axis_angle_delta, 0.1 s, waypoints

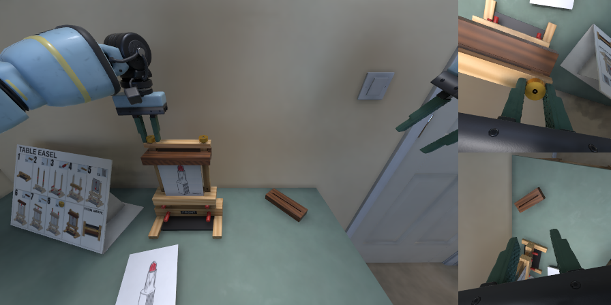R 493 -350 416, 38 18 -91, -84 -33 -42, 42. L 641 223 341, 0 1 -100, -11 99 1, 24. Base. Camera 221 0 544, 86 0 -52, 0 -100 0

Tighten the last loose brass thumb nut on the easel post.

right position: 0.0 0.0 0.1; rotation: -0.18 0.75 -0.63 0.9
left position: -0.1 -0.1 -0.1; rotation: -0.01 0.00 1.00 29.2; gripper: 3.8
base: 0.0 0.0 0.0
